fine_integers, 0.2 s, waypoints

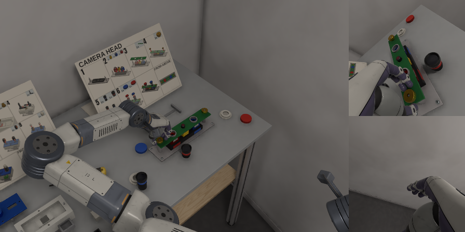R 519 42 274, 0 0 -100, 100 0 0, 96, tips 15 -12 123, 21 106 124, 4 106 125, -13 107 122, -28 104 102. L 195 639 80, -1 0 -100, -90 -44 1, 31, tips 15 -24 125, 24 -69 125, 7 -69 125, -10 -41 63, -21 -39 57. Base. Camera -17 -206 1097, 21 67 -72, 95 -30 0
51905,4180,27429,-22223,-22200,4,9600,1496,-1195,12309,2111,10564,12424,395,10617,12530,-1254,10667,12163,-2810,10437,10222,19488,63872,8037,26582,-16632,-103,3058,1503,-2355,12456,2364,-6886,12506,655,-6939,12493,-1019,-4068,6262,-2142,-3940,5745,0,0,0

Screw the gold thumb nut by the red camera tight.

51919,4206,27429,-22220,-22201,4,9600,1493,-1192,12310,2112,10562,12425,393,10616,12531,-1256,10666,12164,-2811,10436,10223,19492,63882,8036,28707,-12801,-124,2993,1464,-2415,12454,2362,-6892,12505,653,-6946,12490,-1018,-4078,6399,-2131,-3933,5882,-6,-7,4
